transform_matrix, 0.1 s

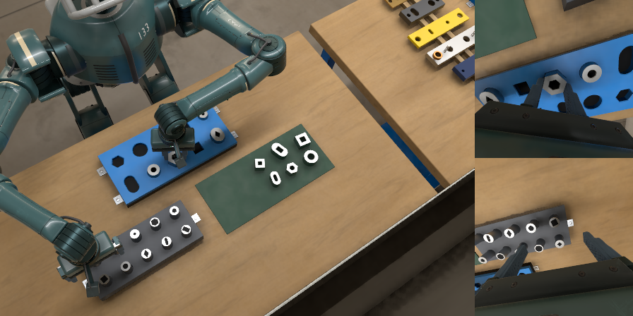R 556 -309 132, 0 0 -100, 1 -100 0, 110. L 372 -2 55, 0 0 -100, -48 -88 0, 40. Base. Camera 882 -210 1253, -31 27 -91, 53 84 6
right matrix: 1.000 0.009 -0.003 0.556 0.009 -1.000 0.000 -0.309 -0.003 0.000 -1.000 0.132; gripper: 0.110
left matrix: 0.878 -0.479 0.001 0.372 -0.479 -0.878 -0.002 -0.002 0.001 0.001 -1.000 0.055; gripper: 0.040
base: 0.000 0.000 0.000

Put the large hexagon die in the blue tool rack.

left matrix: 0.878 -0.479 0.001 0.372 -0.479 -0.878 -0.002 -0.002 0.002 0.001 -1.000 0.053; gripper: 0.030
